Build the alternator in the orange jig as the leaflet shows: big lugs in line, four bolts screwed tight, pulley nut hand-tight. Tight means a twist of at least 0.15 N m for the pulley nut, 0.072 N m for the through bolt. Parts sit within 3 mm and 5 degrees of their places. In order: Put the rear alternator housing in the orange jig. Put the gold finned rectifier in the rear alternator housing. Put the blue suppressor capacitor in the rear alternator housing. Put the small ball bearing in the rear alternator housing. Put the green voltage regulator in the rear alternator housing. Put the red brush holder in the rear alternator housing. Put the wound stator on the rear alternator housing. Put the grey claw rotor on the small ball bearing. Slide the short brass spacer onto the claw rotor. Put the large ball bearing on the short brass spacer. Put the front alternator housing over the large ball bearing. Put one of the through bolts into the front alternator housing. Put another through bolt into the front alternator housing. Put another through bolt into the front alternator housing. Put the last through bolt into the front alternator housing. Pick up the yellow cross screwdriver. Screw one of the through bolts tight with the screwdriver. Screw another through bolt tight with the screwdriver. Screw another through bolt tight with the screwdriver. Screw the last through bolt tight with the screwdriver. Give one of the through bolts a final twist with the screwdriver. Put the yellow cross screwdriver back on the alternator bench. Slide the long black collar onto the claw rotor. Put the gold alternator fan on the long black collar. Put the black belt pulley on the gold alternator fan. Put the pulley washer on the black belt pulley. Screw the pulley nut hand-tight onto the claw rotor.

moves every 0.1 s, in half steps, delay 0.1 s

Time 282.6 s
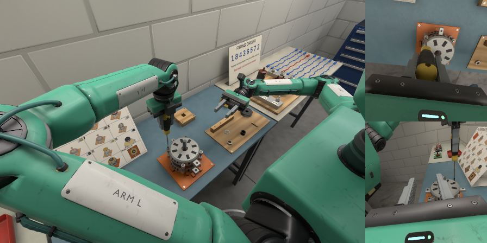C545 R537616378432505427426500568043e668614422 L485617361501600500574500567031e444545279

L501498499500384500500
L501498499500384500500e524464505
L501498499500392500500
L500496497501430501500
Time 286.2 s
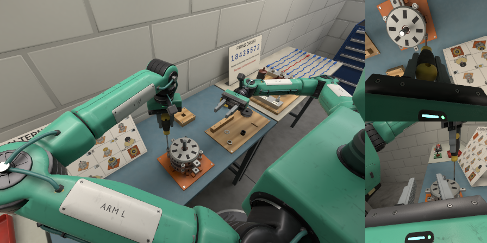C545 R537616378432505427426500568043e668614422 L484617361500600500403500477031e436566282

L500498497501388501500
L502498496500384500500e507478499
L500498497500384500500
L500498497501384501500e508478500
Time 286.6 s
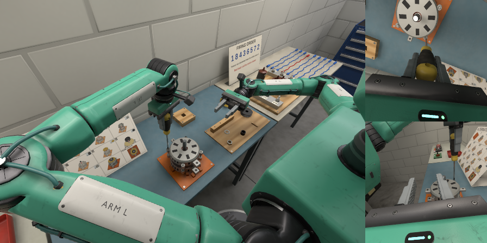C545 R537616378432505427426500568043e668614422 L484617361500600499460499408031e437561282

L501498499501382501500
L503498497501382501500e508476500
L500498497501382501500
L500498497501382501500e509476497
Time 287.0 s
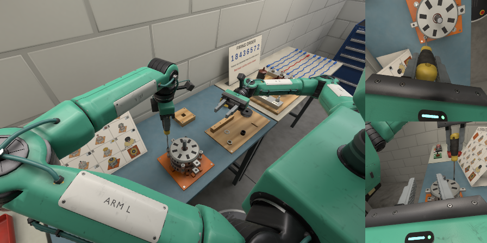C545 R537616378432505427426500568043e668614422 L484617361499600499534499406031e439557281

L500498497503382500500
L503498497503382500500e511474497
L502498496500384500500
L501496499500382500500e514470500
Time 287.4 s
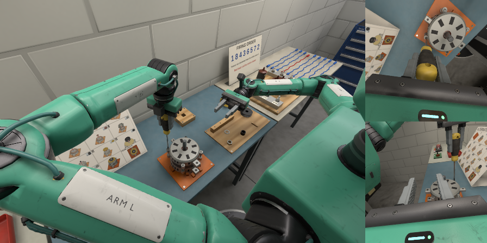C545 R537616378432505427426500568043e668614422 L484617361500600500594500466031e440552280

L501498499501384501500
L501498499501384501500
L501498499501382501500e517470500
L500498497500384500500
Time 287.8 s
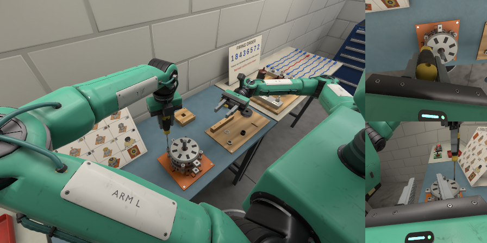C545 R537616378432505427426500568043e668614422 L485617361501600500587499550031e443546279

L501498499500384500500e523464500
L501498499501384501500
L500496497500382503500
L500496497500390500500e510486504
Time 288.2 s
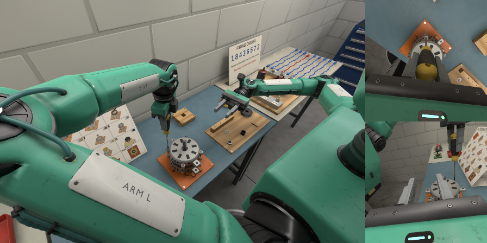C545 R537616378432505427426500568043e668614422 L485617361501600500518500598031e448538279

L501498499500432500500e496506504
L500500497500474500500
hold
hold
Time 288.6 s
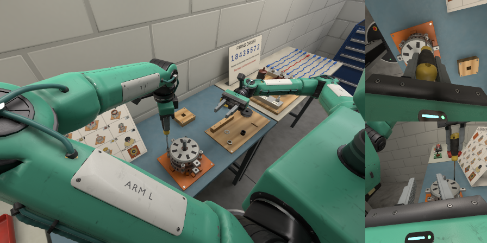C545 R537616378432505427426500568043e668614422 L485617361501600500476500597031e449537279

hold
L503500497
L503506497
L500510497500510500500
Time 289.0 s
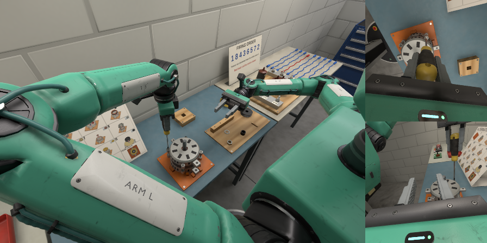C545 R537616378432505427426500568043e668614422 L485617361501600500477500597031e449537279

L500508497500550500500
L500504497501592499500
L500504497500614497500e476540504
L500504497499620499500
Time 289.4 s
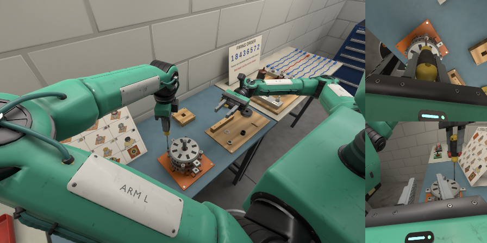C545 R537616378432505427426500568043e668614422 L485618361500600500522500598031e446540279

L502504496499620499500
L502504496500618497500e482536504
L500504497500620497500
L500504497500618497500e486532505
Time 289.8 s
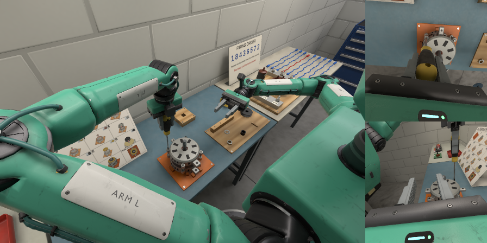C545 R537616378432505427426500568043e668614422 L485618361500600499589500546031e443547280

L500504497499620499500
L500504497499620499500
L500504497499620499500e489532508
L500504497499620499500
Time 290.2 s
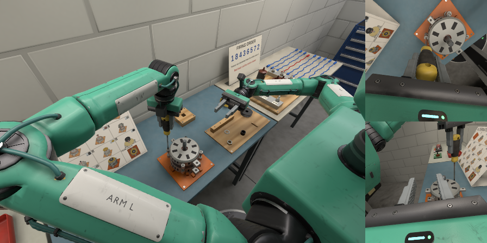C545 R537616378432505427426500568043e668614422 L485618361499600499592500461031e440554281

L500504497499618499500e491526505
L500504497499620499500
L500504497499620499500e491526505
L500504497499620499500
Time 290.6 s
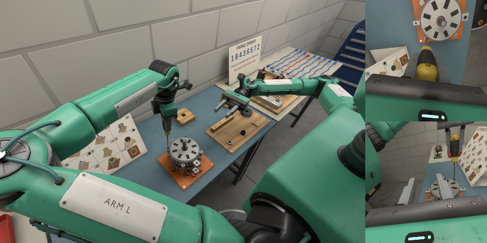C545 R537616378432505427426500568043e668614422 L485618361499600500529500404031e438559282

L500504497499620499500
L500504497499620499500e494524506
L500504497497618500500
L501504499497620500500
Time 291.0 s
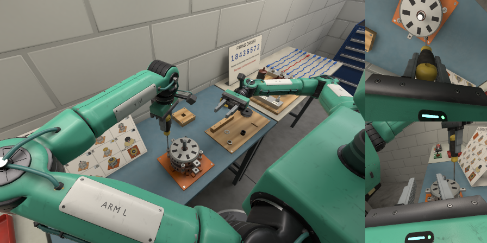C545 R537616378432505427426500568043e668614422 L484618361499600501445500416031e436563282

L500504497499622499500e496524507
L500502497499612499500
L502496496500566500500
L502488496500512500500
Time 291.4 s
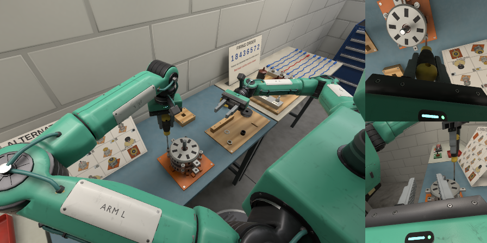C545 R537616378432505427426500568043e668614422 L485618361500600501402500482031e435568283

L500488497500452500500e504486502
L501492499500406500500e507478502
L501496499501386501500e507478502
L500498497501384501500
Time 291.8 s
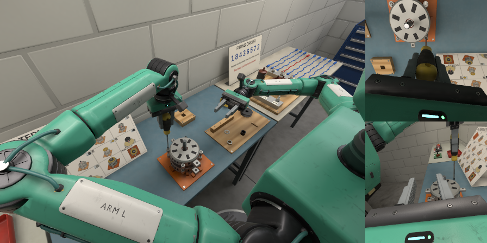C545 R537616378432505427426500568043e668614422 L485617361499600500419500442031e436565282

L500500497500384500500e506480500
L502500496500384500500
L502498496501382501500
L500498497501382501500e507480499
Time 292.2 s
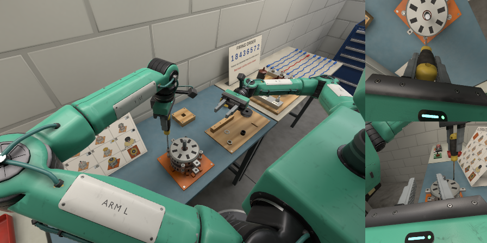C545 R537616378432505427426500568043e668614422 L485617361499600499502499400031e437560282

L500498497501382501500
L501496499501384501500e510474499
L503498497501384501500
L500498497501384501500e510476499
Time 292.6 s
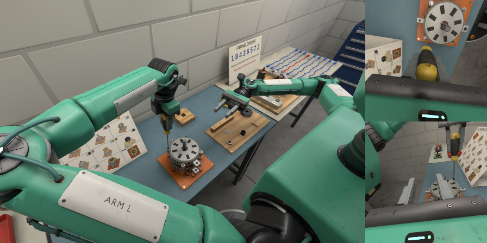C545 R537616378432505427426500568043e668614422 L485617361499600499571500429031e439556281

L500498497503382500500
L501496499501382501500e511474497
L503498497500382500500
L503498497500382500500e514470500
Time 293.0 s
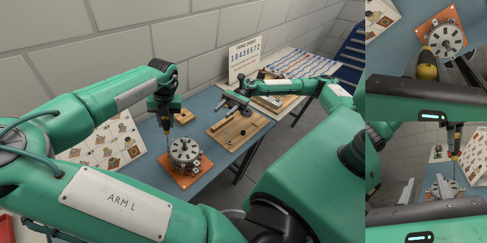C545 R537616378432505427426500568043e668614422 L485617361500600499600500508031e441551280

L501498499501384501500
L500498497501382501500e518468499
L500500497501384501500
L501498499501384501500
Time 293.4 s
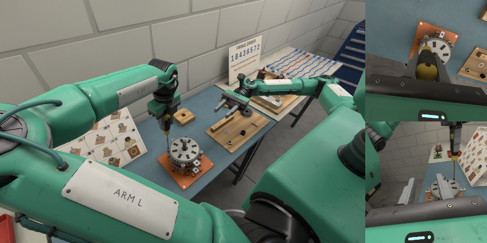C545 R537616378432505427426500568043e668614422 L485617361501600500549499587031e445543279

L501498499500382500500e523464503
L500498497500392500500
L500496497501430501500
hold
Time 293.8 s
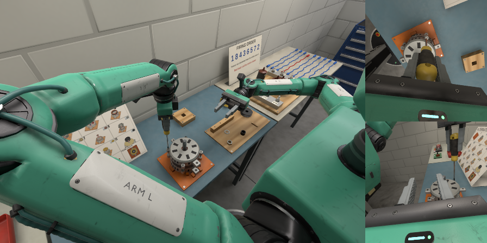C545 R537616378432505427426500568043e668614422 L485617361501600501482500598031e449537279

L500498497500496500500
hold
hold
L501506499
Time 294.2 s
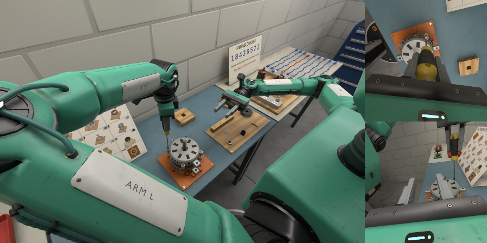C545 R537616378432505427426500568043e668614422 L485617361501600501477500597031e449536279

L501512499499508499500
L500510497499548499500
L500506497499592499500
L499506496499614499500e479538507
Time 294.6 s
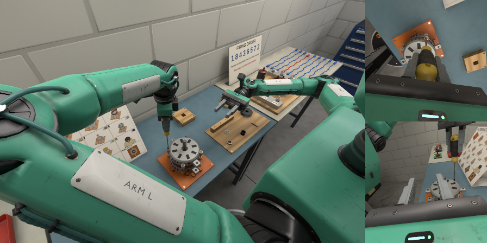C545 R538616378432505427426500568043e668614422 L485618361501600500500500600031e448538279

L499506496499620499500
L500506497499620499500
L500506497499618499500e483534508
L497506497499620499500
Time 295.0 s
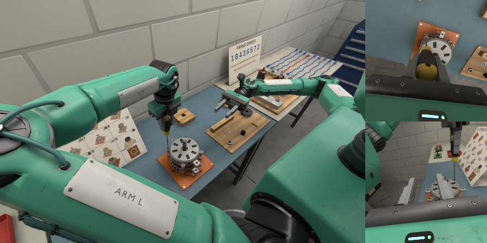C545 R537616378432505427426500568043e668614422 L485618361500600499577501564031e444545280

L499506496499620499500
L497506497499618499500e487530507
L497506497499618499500
L499504499499618499500
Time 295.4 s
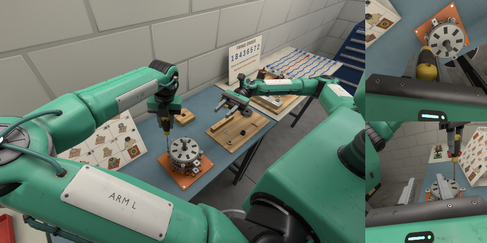C545 R537616378432505427426500568043e668614422 L485618361500600499599500483031e441551281

L500504497500620500500e489528505
L500504497500622500500
L499504499500620500500
L499504499499618499500e490528504
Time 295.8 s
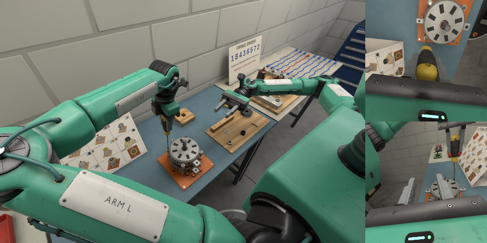C545 R537616378432505427426500568043e668614422 L485618361499600499540500408031e438558282

L499504499499618499500
L500504497500620500500e493522501
L500504497500620500500
L501504499500620500500
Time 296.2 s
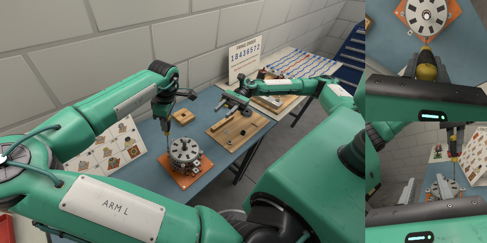C545 R537616378432505427426500568043e668614422 L484618361499600501456500410031e437563282

L500504500499620499500e493524504
L500504500499620499500
L501502499501612499500
L500496497501566499500
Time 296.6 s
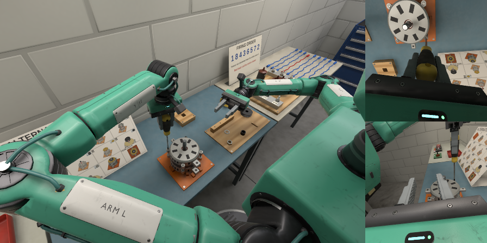C545 R537616378432505427426500568043e668614422 L484618361500600501406500466031e436566282

L500490497501512499500e501494499
L501488499501452501500e504482499
L503492497501408501500e506480500
L502498496500386500500e506480500
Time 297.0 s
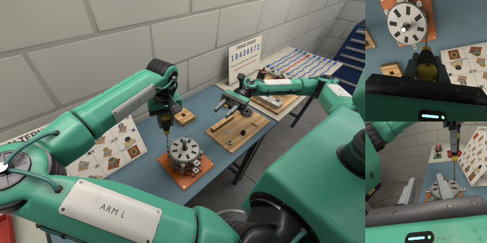C545 R537616378432505427426500568043e668614422 L484617361499600501408500460031e436566282

L500498497500382500500
L499498499501382501500
L500498497501384501500e508478500
L502498496501384501500
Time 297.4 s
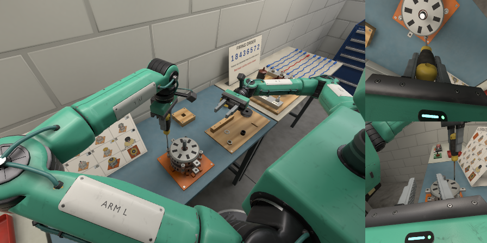C545 R537616378432505427426500568043e668614422 L484617361499600500471500404031e437562282

L501498499501382501500e508476500
L501498499501382501500
L500498497503384500500e510478502
L500498497503384500500
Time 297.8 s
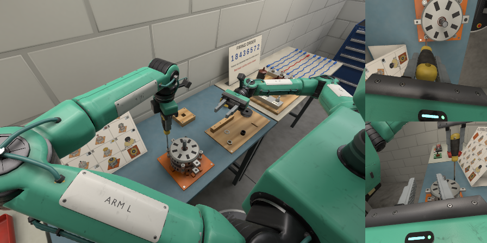C545 R537616378432505427426500568043e668614422 L485617361499600499554500416031e439557282

L502498496500384500500e511474500
L503498497500382500500
L501498499501384501500
L501498499501382501500e513474499
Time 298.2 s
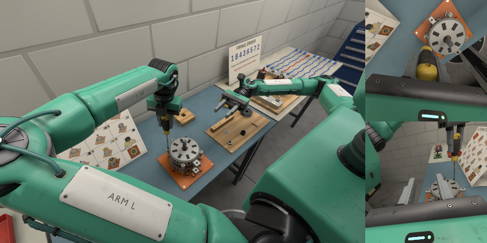C545 R537616378432505427426500568043e668614422 L485617361500600499599500487031e441551281

L500498497501382501500
L500496497501384501500e516470499
L503498497501384501500
L501498499500382500500e520468503
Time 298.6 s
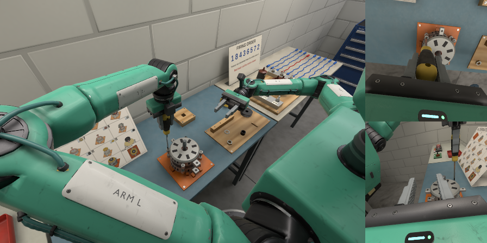C545 R537616378432505427426500568043e668614422 L485617361501600499566500575031e445544280

L501498499500382500500
L501496499501384501500
L501498499501392501500e524466502
L500498497500432500500
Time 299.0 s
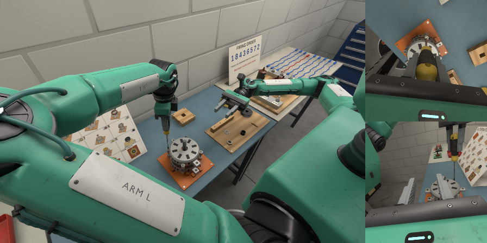C545 R537616378432505427426500568043e668614422 L485617361501600500497500600031e448538279

L500498497500474500500
hold
hold
L502506496
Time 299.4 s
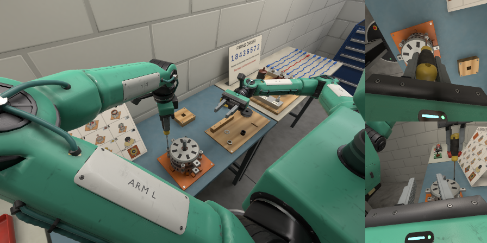C545 R537616378432505427426500568043e668614422 L485617361501600500476500597031e450535279

L502510496501508501500
L500508497501546501500
L500506497500588500500
L500506497499608499500
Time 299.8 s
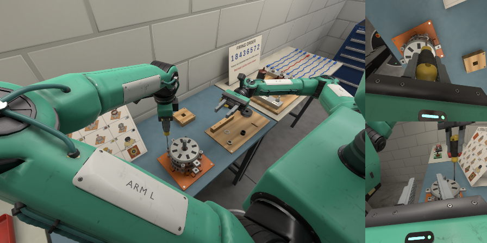C545 R538616378432505427426500568043e668614422 L485618361500600500509500600031e448539279

L500506497500612497500e477538505
L500506497500614497500
L500506497500612497500
L500506497499612499500e483534505
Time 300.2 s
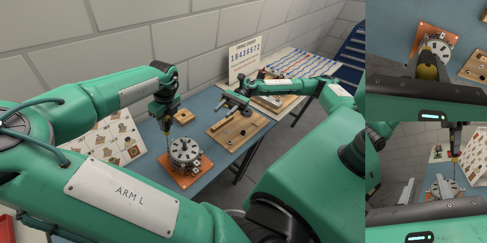C545 R537616378432505427426500568043e668614422 L485618361500600499572500569031e445544280

L500504497499614499500
L500504497499612499500e486530505
L499504496500612497500
L499504496500612497500e487530504
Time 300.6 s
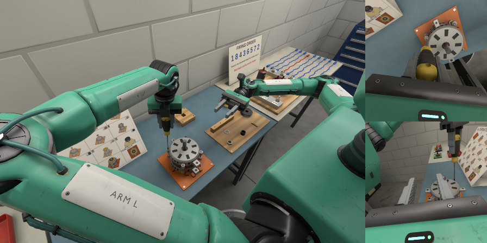C545 R537616378432505427426500568043e668614422 L485618361499600499599500484031e441551281

L500504497499614499500
L500504497499612499500
L500504497499612499500e491526505
L500504497499612499500
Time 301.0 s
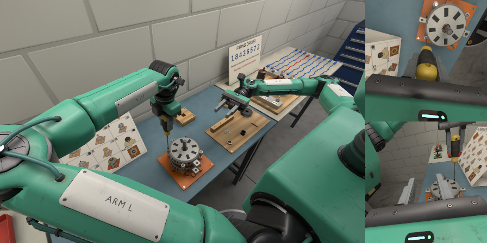C545 R537616378432505427426500568043e668614422 L485618361499600499564500423031e439555281

L500504497499614499500
L500504497499612499500e491524505
L500504497499614499500
L500504497499614499500
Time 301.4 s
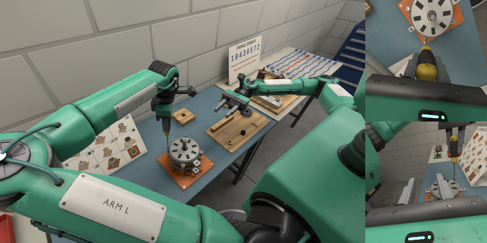C545 R537616378432505427426500568043e668614422 L484618361499600500487500401031e437560282

L500504497499612499500e494522503
L500504497499612499500
L502504496500614500500
L502504496500614500500e496524507
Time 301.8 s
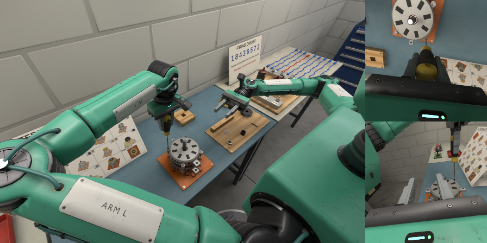C545 R537616378432505427426500568043e668614422 L484618361499600501419500442031e436564282

L500504497499614499500
L500504497499614499500e496520504
L500504497500606500500
L502504496500570500500
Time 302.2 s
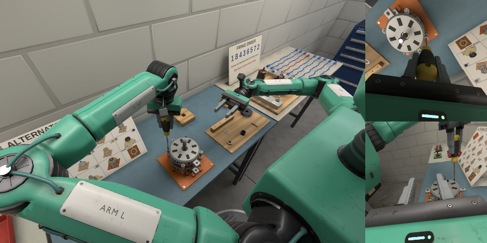C545 R537616378432505427426500568043e668614422 L484618361500600501402500519031e435568282

hold
hold
hold
L500478497500498500500
L501458499500486500500
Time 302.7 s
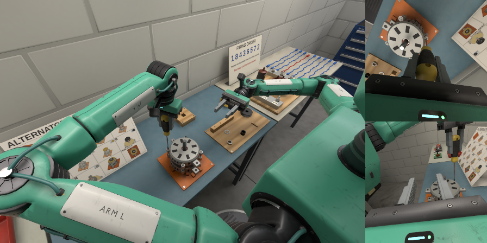C545 R537616378432505427426500568043e668614422 L485618361500600501408500538031e435569282

L506460503500446500500e510470507
L513484507500406500500e512468513
L515496510501388501500e514472517
L517498512501386501500e512476519
